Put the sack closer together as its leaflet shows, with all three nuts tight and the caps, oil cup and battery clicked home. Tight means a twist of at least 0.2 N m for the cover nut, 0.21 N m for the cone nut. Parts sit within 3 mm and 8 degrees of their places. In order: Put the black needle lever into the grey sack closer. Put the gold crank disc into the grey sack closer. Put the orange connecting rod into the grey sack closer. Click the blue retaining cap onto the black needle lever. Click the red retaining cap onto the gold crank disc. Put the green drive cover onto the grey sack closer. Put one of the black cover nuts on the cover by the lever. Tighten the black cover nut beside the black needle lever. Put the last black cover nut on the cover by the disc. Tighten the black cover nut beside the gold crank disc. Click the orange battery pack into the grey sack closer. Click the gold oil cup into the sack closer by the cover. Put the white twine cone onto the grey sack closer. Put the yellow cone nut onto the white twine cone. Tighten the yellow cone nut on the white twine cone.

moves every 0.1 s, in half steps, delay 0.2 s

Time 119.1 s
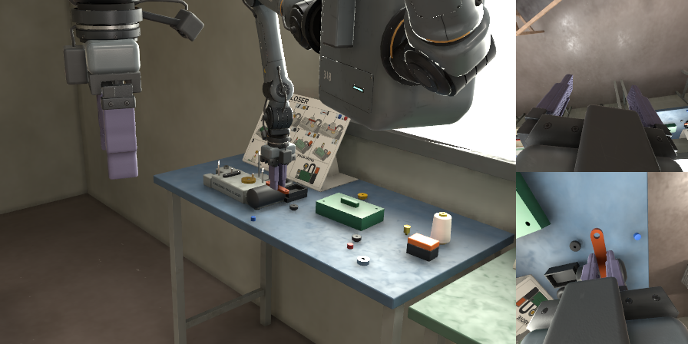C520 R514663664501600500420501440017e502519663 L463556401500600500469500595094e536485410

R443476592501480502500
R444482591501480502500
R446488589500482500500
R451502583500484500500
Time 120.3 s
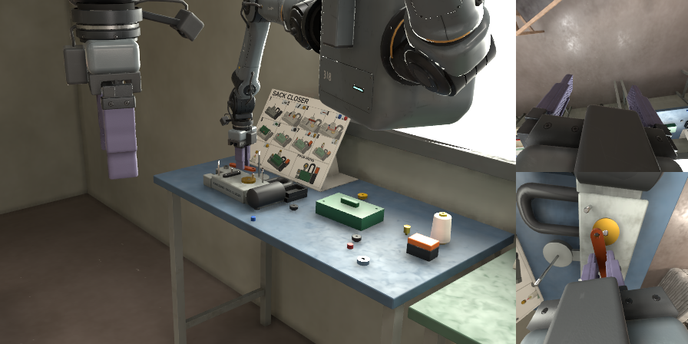C520 R489664708502600501443502418017e504531666 L463556401500600500469500595094e536485410

R498500501
hold
hold
R498500501
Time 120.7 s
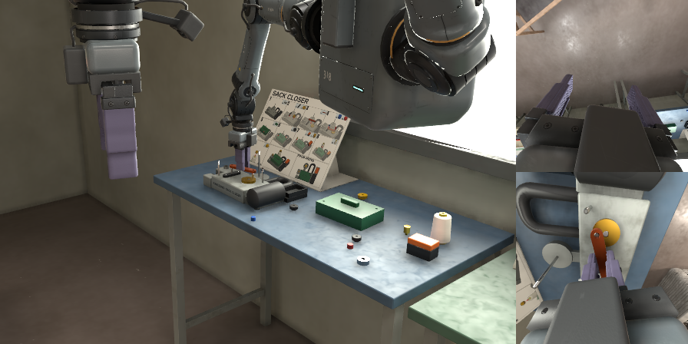C520 R489665708502600501443502418017e504532666 L463556401500600500469500595094e536485410

R500502503
R500506503
R498510501
R500514500
R500516500
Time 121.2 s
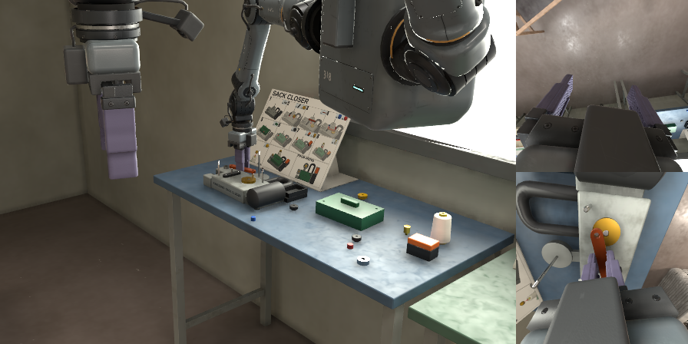C520 R489665708502600501443502418017e504533666 L463556401500600500469500595094e536485410

R500516500
R500514500
R500512500
R500508500
